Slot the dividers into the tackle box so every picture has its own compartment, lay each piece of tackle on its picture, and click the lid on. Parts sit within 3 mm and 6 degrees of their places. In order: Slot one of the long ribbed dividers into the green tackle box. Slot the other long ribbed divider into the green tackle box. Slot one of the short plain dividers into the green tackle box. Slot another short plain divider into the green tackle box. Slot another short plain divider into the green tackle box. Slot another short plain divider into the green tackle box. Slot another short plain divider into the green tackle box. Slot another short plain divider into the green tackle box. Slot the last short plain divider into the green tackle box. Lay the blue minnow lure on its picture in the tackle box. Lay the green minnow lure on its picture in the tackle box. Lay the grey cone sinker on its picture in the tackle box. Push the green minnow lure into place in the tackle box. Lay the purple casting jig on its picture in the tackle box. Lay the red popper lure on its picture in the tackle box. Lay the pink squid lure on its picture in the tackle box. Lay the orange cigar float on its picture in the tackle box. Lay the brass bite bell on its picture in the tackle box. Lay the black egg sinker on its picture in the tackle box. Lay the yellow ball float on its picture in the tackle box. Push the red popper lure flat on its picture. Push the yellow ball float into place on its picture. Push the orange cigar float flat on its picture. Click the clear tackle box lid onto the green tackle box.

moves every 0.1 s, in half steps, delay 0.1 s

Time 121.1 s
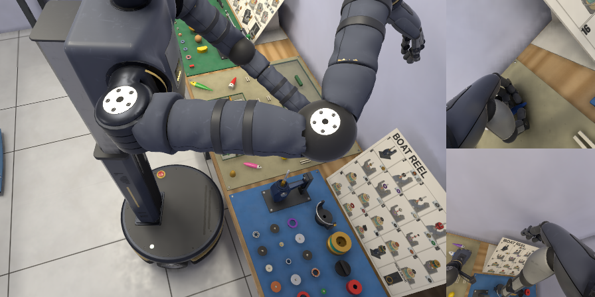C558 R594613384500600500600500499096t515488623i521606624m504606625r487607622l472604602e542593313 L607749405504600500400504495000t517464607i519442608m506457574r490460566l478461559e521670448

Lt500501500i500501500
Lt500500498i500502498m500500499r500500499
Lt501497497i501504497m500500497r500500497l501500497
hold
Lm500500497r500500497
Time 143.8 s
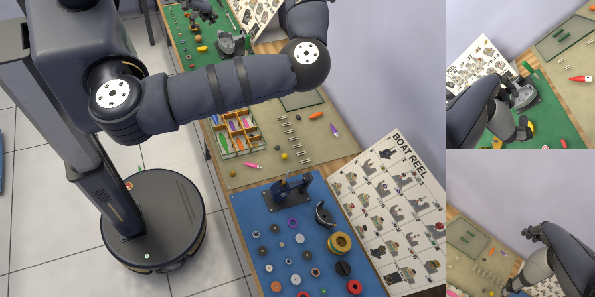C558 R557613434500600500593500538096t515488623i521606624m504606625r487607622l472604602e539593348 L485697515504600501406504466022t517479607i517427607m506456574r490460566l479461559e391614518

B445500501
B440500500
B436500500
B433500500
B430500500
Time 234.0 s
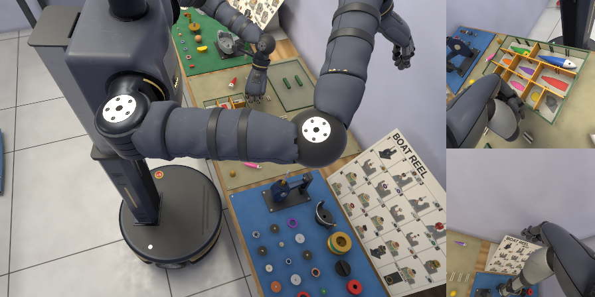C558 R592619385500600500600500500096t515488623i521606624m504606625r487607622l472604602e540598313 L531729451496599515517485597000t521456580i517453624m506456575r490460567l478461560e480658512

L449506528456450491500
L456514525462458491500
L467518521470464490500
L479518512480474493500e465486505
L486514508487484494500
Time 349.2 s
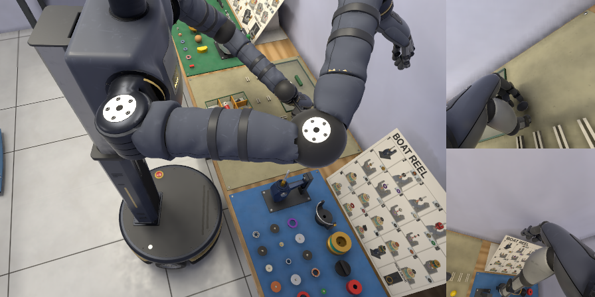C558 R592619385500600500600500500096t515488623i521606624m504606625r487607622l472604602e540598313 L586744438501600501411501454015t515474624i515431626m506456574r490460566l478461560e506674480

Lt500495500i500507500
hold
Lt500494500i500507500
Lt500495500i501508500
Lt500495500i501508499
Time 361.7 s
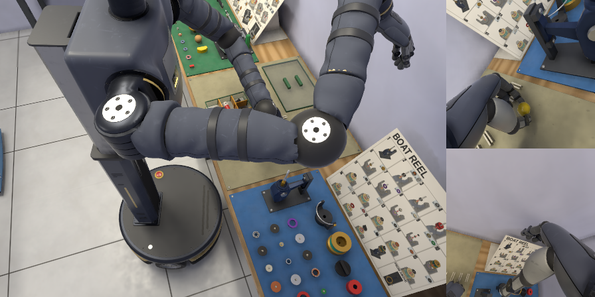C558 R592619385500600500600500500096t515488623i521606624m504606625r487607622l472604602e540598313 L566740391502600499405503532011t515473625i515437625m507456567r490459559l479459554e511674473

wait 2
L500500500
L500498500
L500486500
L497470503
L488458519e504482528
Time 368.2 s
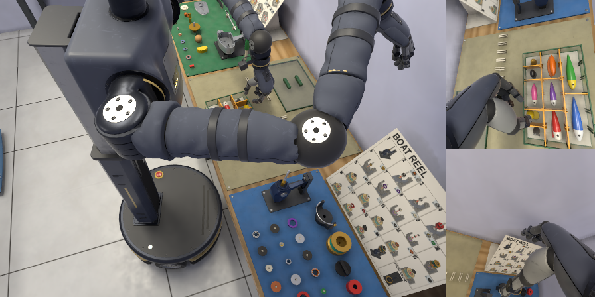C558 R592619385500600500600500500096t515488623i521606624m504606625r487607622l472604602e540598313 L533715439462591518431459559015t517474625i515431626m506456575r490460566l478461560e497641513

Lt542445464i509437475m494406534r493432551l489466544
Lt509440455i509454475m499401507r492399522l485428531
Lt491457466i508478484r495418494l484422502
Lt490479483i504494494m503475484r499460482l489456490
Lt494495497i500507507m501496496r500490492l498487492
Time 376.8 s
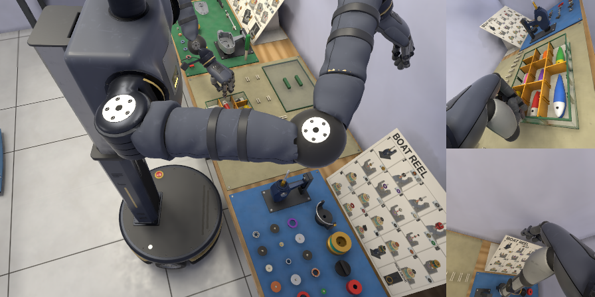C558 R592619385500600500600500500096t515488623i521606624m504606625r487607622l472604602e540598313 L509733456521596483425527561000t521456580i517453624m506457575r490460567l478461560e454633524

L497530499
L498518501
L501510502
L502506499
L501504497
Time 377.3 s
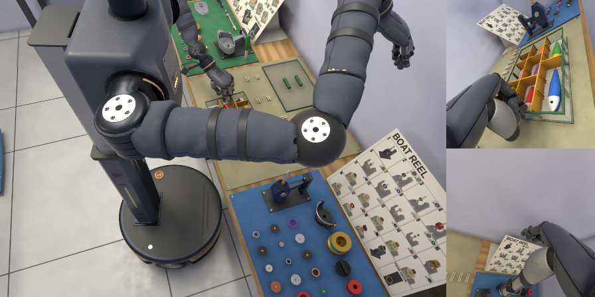C558 R592619385500600500600500500096t515488623i521606624m504606625r487607622l472604602e540598313 L509739456521596483425527561000t521456580i517453624m506457575r490460567l478461560e451639522

hold
L500502496
L500502496498500501500
hold
L500502500500500500500
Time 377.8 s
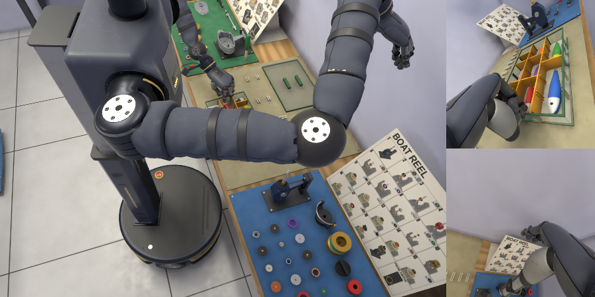C558 R592619385500600500600500500096t515488623i521606624m504606625r487607622l472604602e540598313 L509739455521596482425528560000t521456580i517453624m506457575r490460567l478461560e451640521

L500500500
L500496500
L500494500i500499501
L500492500
L500478500
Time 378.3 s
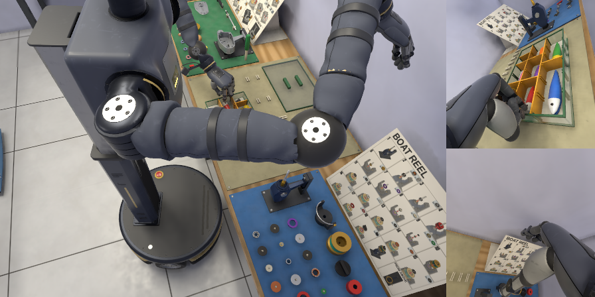C558 R592619385500600500600500500096t515488623i521606624m504606625r487607622l472604602e540598313 L509738455521596482425528560000t521456580i517452624m506457575r490460567l478461560e451640522

L502464499
L507468502505500507500
L511482502509500514500
L515486501510500515500
L515488501508502516500
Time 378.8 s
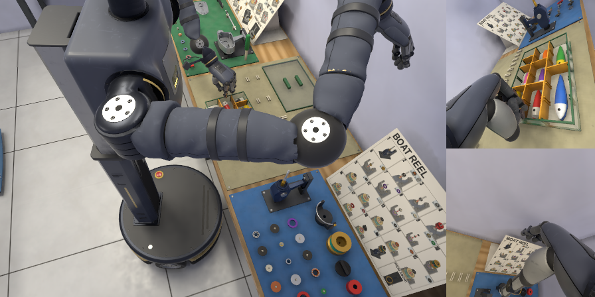C558 R592619385500600500600500500096t515488623i521606624m504606625r487607622l472604602e540598313 L510732455517598486424522561000t521456580i518453624m506457575r490460567l478461560e455633524

L514490503508500516500
L515492505510500515500
L515494505511500517500
L514494503509500518500
L517496504508500516500
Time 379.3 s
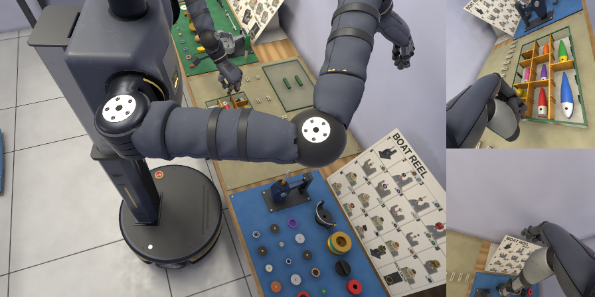C558 R592619385500600500600500500096t515488623i521606624m504606625r487607622l472604602e540598313 L514730456502600494422505562000t521456580i518453624m506457575r490460567l478461560e463629525

L517496504510502515500
L514496503510502515500
L516496503512500519500
L526498505514500527500
L533500507517500532500
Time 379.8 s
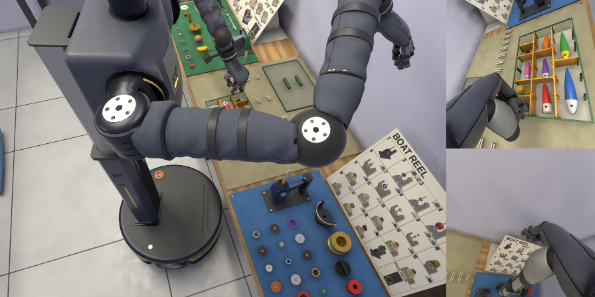C558 R592619385500600500600500500096t515488623i521606624m504606625r487607622l472604602e540598313 L518729458486599503423487563000t521456580i518453624m506457575r490460567l478461560e468631524

L527500505514502527500
L516498503511502517500
L507498502
hold
hold
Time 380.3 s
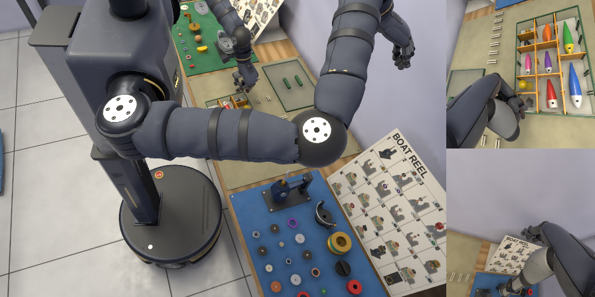C558 R592619385500600500600500500096t515488623i521606624m504606625r487607622l472604602e540598313 L523729460468594514428466561000t521456580i518453624m506457575r490460567l478461560e475638522

hold
L492502497496498495500
L485502493492498486500
L472502489486500475500
L465502486482500470500
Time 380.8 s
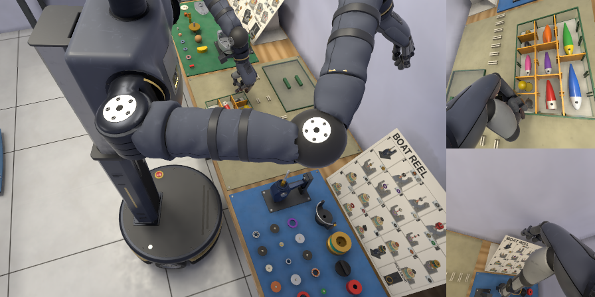C558 R592619385500600500600500500096t515488623i521606624m504606625r487607622l472604602e540598313 L522729459472595511426471561000t521456580i518453624m506457575r490460567l478461560e473636522

L467504487483500472500
L474504488487500477500
L479506491488500481500
L481506490488500481500
L479506491488498481500
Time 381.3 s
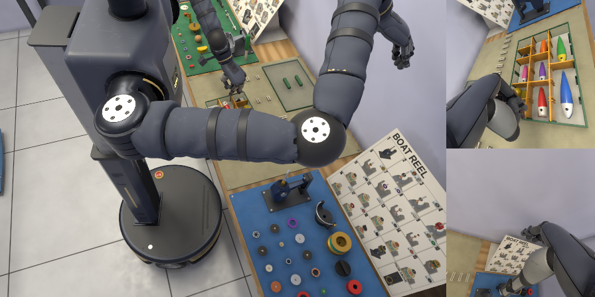C558 R592619385500600500600500500096t515488623i521606624m504606625r487607622l472604602e540598313 L515730455495600498423497563000t521456580i518453624m506457575r490460567l478461560e465631524

L479506491488498481500
L479506491489500483500
L479506491489500483500
L481508490488500481500
L484508491489500483500
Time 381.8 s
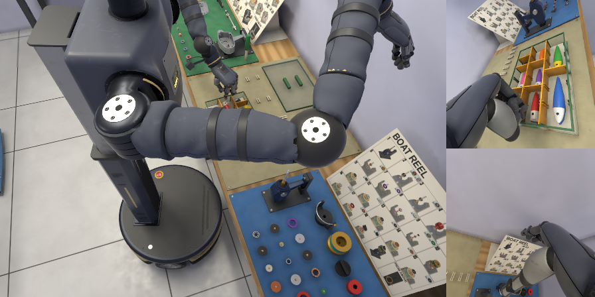C558 R592619385500600500600500500096t515488623i521606624m504606625r487607622l472604602e540598313 L510732452513598487423519562000t521456580i518453624m506457575r490460567l478461560e455634523

L485506493493500488500
L490504497497500493500
hold
L500500500
hold
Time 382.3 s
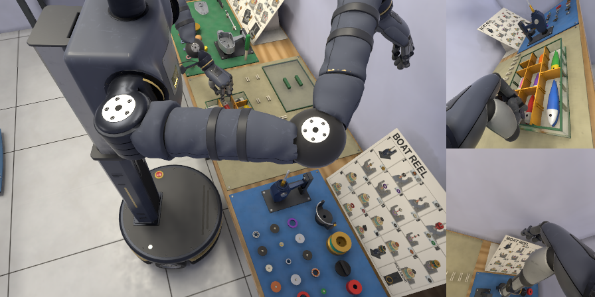C558 R592619385500600500600500500096t515488623i521606624m504606625r487607622l472604602e540598313 L507733451521596483425527561000t521456580i518453624m506457575r490460567l478461560e450637522

L500502500
L497520499
L497536499
L497532499
L500520500
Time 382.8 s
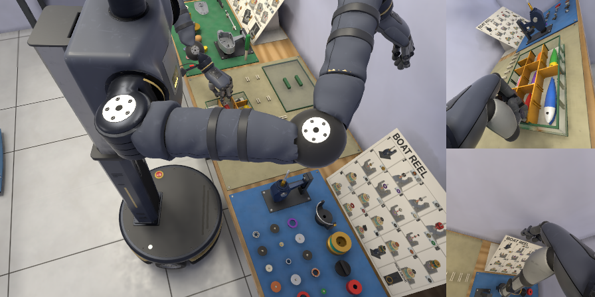C558 R592619385500600500600500500096t515488623i521606624m504606625r487607622l472604602e540598313 L507737451521596483425527561000t521456580i518453624m506457575r490460567l478461560e447641521

L500510500
L500506500
L503504501
L505502502
hold
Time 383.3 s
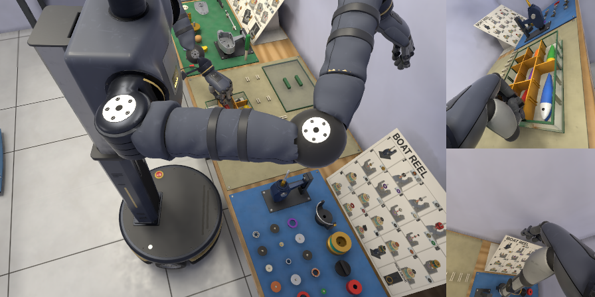C558 R592619385500600500600500500096t515488623i521606624m504606625r487607622l472604602e540598313 L508740451521596483425527561000t521456580i518453624m506457575r490460567l478461560e446644519

hold
hold
L500498500
L500496500
L497494499
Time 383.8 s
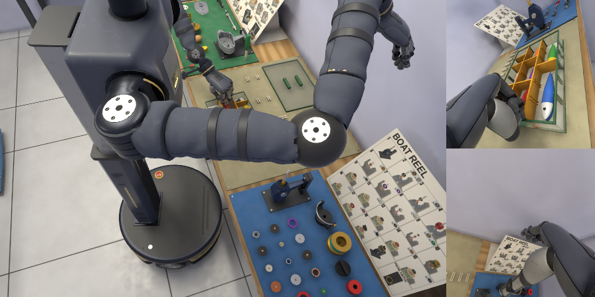C558 R592619385500600500600500500096t515488623i521606624m504606625r487607622l472604602e540598313 L508740451521596483425527561000t521456580i518453624m506457575r490460567l478461560e446644519

L497490499
L500486500
L500474500
L502462499
L510468503505500507500
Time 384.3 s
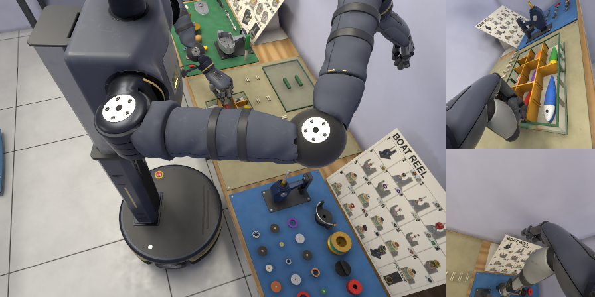C558 R592619385500600500600500500096t515488623i521606624m504606625r487607622l472604602e540598313 L508736451521596483425527561000t521456580i518453624m506457575r490460567l478461560e447641521

L517480504508500514500
L519486506509500518500
L518486508512500519500
L519490510512500519500
L519494510512500519500
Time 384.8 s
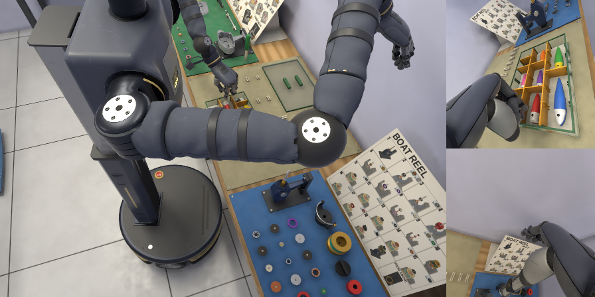C558 R592619385500600500600500500096t515488623i521606624m504606625r487607622l472604602e540598313 L511731453510599489423514562000t521456580i518453624m506457575r490460567l478461560e459632524

L519494510512500519500
L521494509512500519500
L520496507510502520500
L520496507510502520500
L526496512513500523500
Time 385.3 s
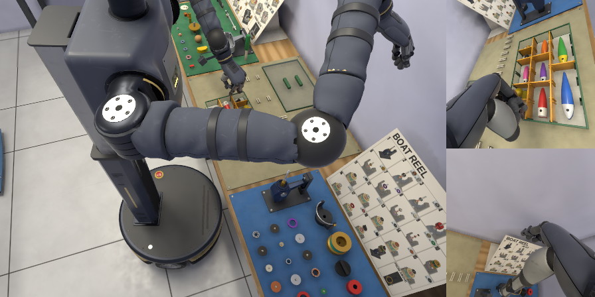C558 R592619385500600500600500500096t515488623i521606624m504606625r487607622l472604602e540598313 L516729456492600500422494563000t521456580i518453624m506457575r490460567l478461560e466631524

L534500515518500530500
L530500512518502530500
L522498507513502523500
L512498504507500512500
hold
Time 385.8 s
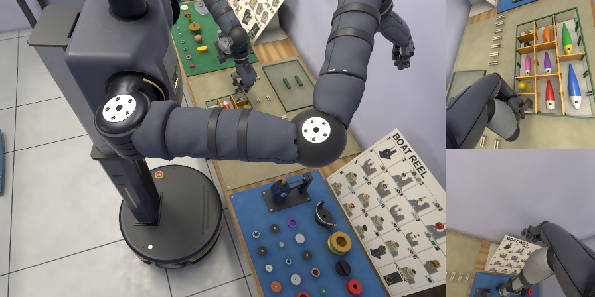C558 R592619385500600500600500500096t515488623i521606624m504606625r487607622l472604602e540598313 L522729459470594513428468561000t521456580i518453624m506457575r490460567l478461560e474637522

L501500502
L500500500500500500500
hold
hold
L499500496499500496500
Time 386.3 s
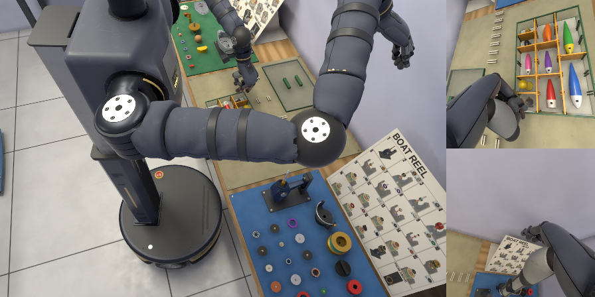C558 R592619385500600500600500500096t515488623i521606624m504606625r487607622l472604602e540598313 L523729460468594514428466561000t521456580i518453624m506457575r490460567l478461560e475638522

L494500489494500489500
L486502480488500481500
L482504470485498472500
L480504465481498467500
L480506465481500467500
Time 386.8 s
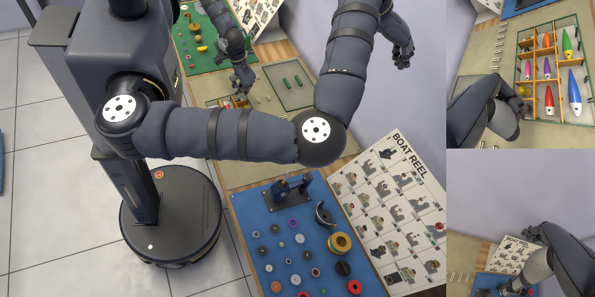C558 R592619385500600500600500500096t515488623i521606624m504606625r487607622l472604602e540598313 L521729455480598507424481562000t521456580i518453624m506457575r490460567l478461560e471636523

L481508467482500468500
L481508467482500470500e453528494
L482510468480500471500
L482512470483500472500
L485510478487500477500
